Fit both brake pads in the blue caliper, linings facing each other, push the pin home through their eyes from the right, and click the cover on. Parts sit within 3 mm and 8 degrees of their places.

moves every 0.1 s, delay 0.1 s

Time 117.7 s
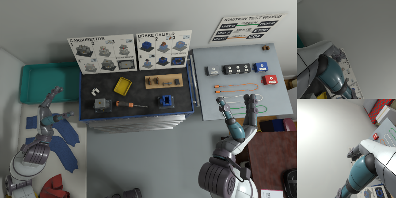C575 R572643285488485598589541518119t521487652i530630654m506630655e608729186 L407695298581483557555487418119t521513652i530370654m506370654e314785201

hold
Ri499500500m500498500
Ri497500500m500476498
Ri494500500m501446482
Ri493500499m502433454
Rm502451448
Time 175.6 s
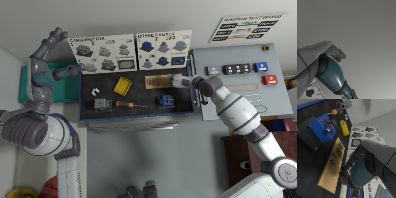C575 R542750345496581558401490506007t521539653i523578654m509555584e635698225 L445615315581483556555487417119t521514652i530370654m506370654e400735250

R491484484500519500500t500504499i501495499m500500499
R491487484500520500500t501505499m500500498
R491488485500520501500t501507499i501494499m500500497
R491490485500520501500i501493498m500501497
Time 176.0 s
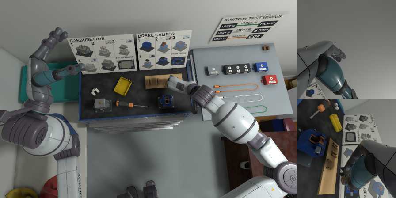C575 R539744339512581557406491533007t521539653i524577654m509555582e637696221 L445615315581483557555487418119t521514652i530370654m506370654e400735249

R491492486500520500500t501508498i501492498m500501497
R491494486500520500500
R491495486500519500500t501509498i501492498
R491497486500519500500
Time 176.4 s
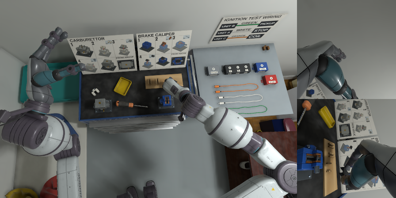C575 R536741333526582551419490558007t521539653i524577654m509556579e635694222 L445615315581483557555487418119t521514652i530370654m506370654e400735249

R491498486500520500500
R491499486500520499500e484488521
R491500486500520499500
R491500486500520499500
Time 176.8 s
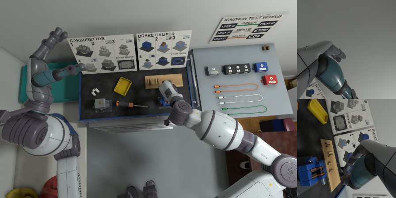C575 R534740327539582543438489577007t521539653i524577654m509556579e631689228 L445615315581483557555487418119t521514652i530370654m506370654e400735249

R491500486500520500500
R492501486499520500500
R492502486499520499500
R492502486499520499500e471485527
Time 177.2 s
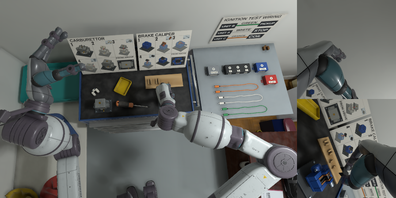C575 R531740321549582531462489592007t521539653i524577654m509556579e623683237 L445615315581483557555487418119t521514652i530370654m506370654e400735250

R491502486499519499500e471487526
R492502487499518499500e472488524
R493502489499516499500e474490521
R495505492498512499500
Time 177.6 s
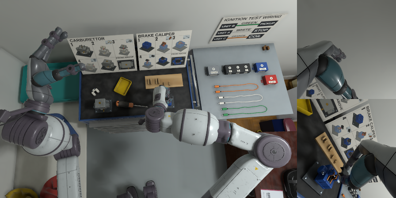C575 R528740315555582517486488598007t521539653i524577654m509556579e613678247 L445615315581483557555487418119t521514652i530370654m506370654e400735249

R498508495498508499500
R500506498t500506498i501493498
R500503499t500503499i501496499
Rm500499502
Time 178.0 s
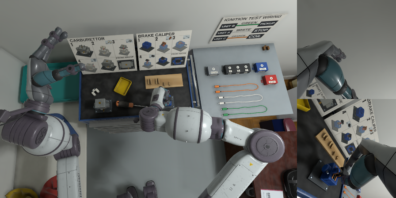C575 R528742313557582511496490599007t521539653i524577654m509556579e607677251 L445615315581483557555487418119t521514652i530370654m506370654e400735250

Ri500497499m500499503
Rm500499504
R498502501499501499500
R497503502498501498500
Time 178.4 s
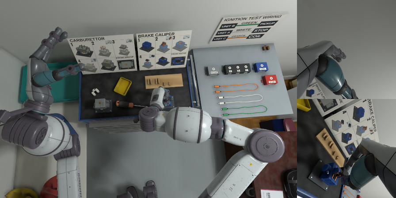C575 R527742312557581511496490599007t521539653i524577654m509555582e607677251 L445615315581483557555487418119t521514652i530370654m506370654e400735250

R497504502
R499503501
R500503500
R500503499
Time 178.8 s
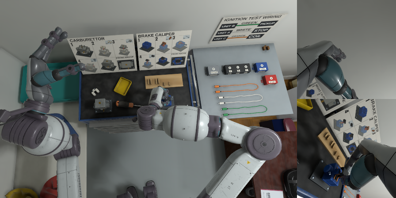C575 R527744313559581509496492600007t521539653i523577654m509555583e605676253 L445615315581483557555487418119t521514652i530370654m506370654e400735250

R500504499
R500503500
hold
R500501500
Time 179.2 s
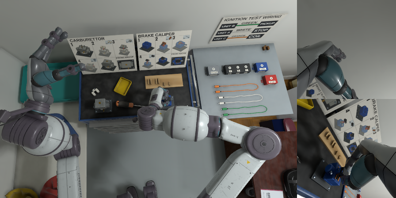C575 R527745313559581509496492600007t521539653i523577654m509555583e605677253 L445615315581483557555487418119t521514652i530370654m506370654e400735250

hold
R500500500
hold
R500502500500499499500
R500504500
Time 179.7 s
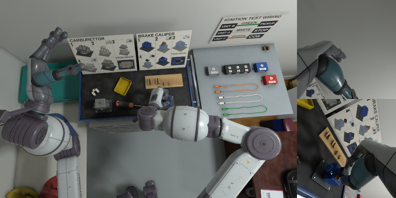C575 R527745313559581509496492600007t521539653i523577654m509555583e605677253 L445615315581483557555487418119t521514652i530370654m506370654e400735250

R500505500
R500505501
R500505500
R500505500
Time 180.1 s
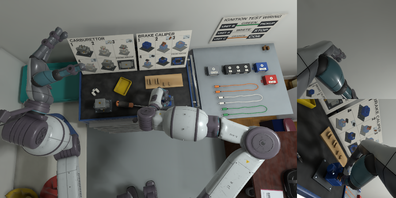C575 R527747313559580509495492600007t520539653i524577654m509555583e604677254 L445615315581483557555487418119t521514652i530370654m506370654e400735250

Ri501495499
Rt501505499i501494499m500500499
Rt501506499i501493499m500501498
Ri501492498m500501497
Rt502508498i501491497
R501501500m500500498
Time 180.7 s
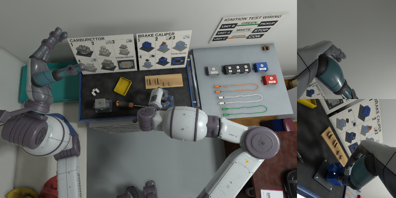C575 R527748313559580509495492600007t519539653i524576654m509556580e604677254 L445615315581483557555487418119t521514652i530370654m506370654e400735250

R501499500i501492498
R500498500
R500498500t501507499i501493499
R500498500t501504499i501496499
Rt501503499i501497499m500500502
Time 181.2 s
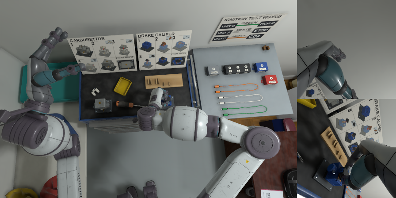C575 R527747313559580509495492600007t520539653i524577655m509556579e604677254 L445615315581483557555487418119t521514652i530370654m506370654e400735250

Rm500500503
Rt500505499i500495499
R500499500t500504499i500496499m500500501
Rt500501500i500499500m500500499
R500500500t500499500i500501500
hold
Rt500499500i500501500m500500499
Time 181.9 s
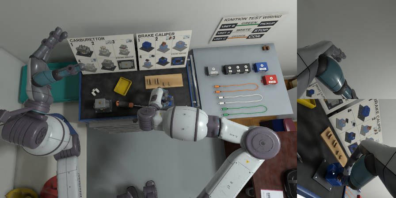C575 R527747313559580509495492600009t521537653i524578655m509555581e604677254 L445615315581483557555487418119t521514652i530370654m506370654e400735250

Rt500499500i500501500
Rt500497500i500503500
Rt500493500i499507500m500499504
R500498500t501490500i499510500m499500507
R499489500t501489500i498512500m499499509
R498478500t500489500i498511500m499500507
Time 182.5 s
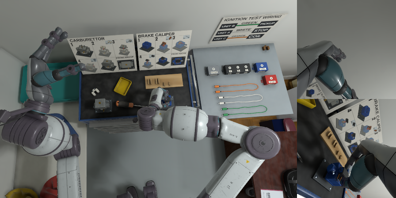C575 R527747313559580509495492600019t521531653i523585655m509555584e604677254 L445615315581483557555487418119t521514652i530370654m506370654e400735250

R493467498t500493500m500499504e499488497
R488461497m500500503e494484499
R486459498e489477499
R486463498e487468496
